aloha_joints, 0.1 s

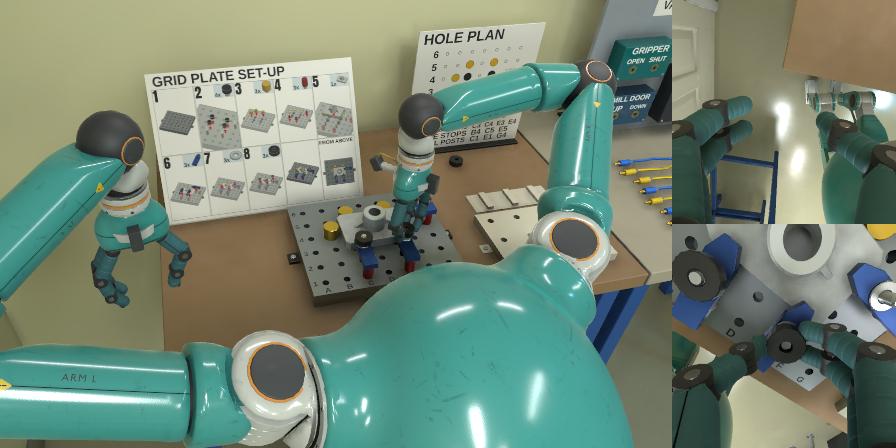R joints 132 79 -81 134 -67 86 -36, 357 -164 93, 0 -1 -100, 47 -88 1, 23, tips 0 -20 145, 12 20 146, -12 20 146. L joints 137 104 -74 128 -56 104 -38, 339 299 187, 0 0 -100, -10 -99 0, 54, tips 0 36 145, 12 -34 146, -12 -35 146. Torso joints 380. Base. Camera -269 360 787, 65 -39 -65, -49 -87 3
[2.385, 1.819, -1.295, 2.232, -0.973, 1.823, -0.656, 0.42, 0.000, 0.036, 0.145, 0.012, -0.034, 0.146, -0.012, -0.035, 0.146, 2.299, 1.373, -1.422, 2.336, -1.162, 1.496, -0.621, 0.18, 0.000, -0.020, 0.145, 0.012, 0.020, 0.146, -0.012, 0.020, 0.146, 0.380, 0.000, 0.000, 0.000]

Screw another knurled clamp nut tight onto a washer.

[2.385, 1.818, -1.295, 2.232, -0.973, 1.823, -0.655, 0.43, 0.000, 0.037, 0.145, 0.012, -0.034, 0.146, -0.012, -0.036, 0.146, 2.341, 1.375, -1.477, 2.329, -1.155, 1.471, -0.150, 0.07, 0.000, 0.007, 0.132, 0.012, -0.003, 0.137, -0.012, -0.001, 0.138, 0.380, 0.000, 0.000, 0.000]
